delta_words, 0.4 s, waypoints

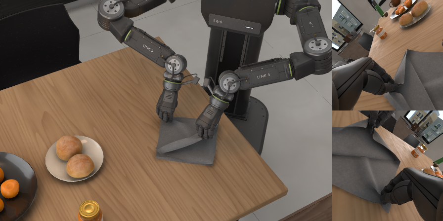R 75 1476 1286, 0 100 0, -27 0 -96, 0, tips 12 31 106, 17 41 105, 3 42 106, -11 38 102, -23 40 92. L 178 1406 1167, -2 100 -3, 63 4 78, 0, tips 12 -32 105, 17 -42 105, 4 -41 106, -11 -38 102, -23 -40 92. Camera 1490, 3 74 67, 100 -4 0

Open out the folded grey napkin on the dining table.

R left 2 up 14 near 2 tipnear 1t501508498i500497499m501498499r500501501l500500500 L near 1t502485495i499510497m500504498r500500500
